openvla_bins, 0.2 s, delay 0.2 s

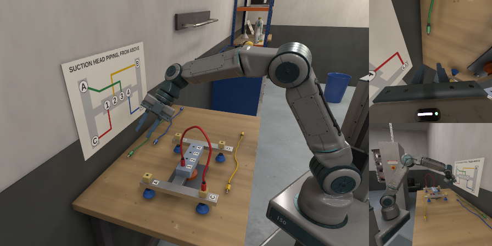R -142 29 786, -53 85 2, 84 53 11, 31. Base. Camera 525, 0 -89 -46

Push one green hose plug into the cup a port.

114 134 144 100 163 131 79 128 128 128
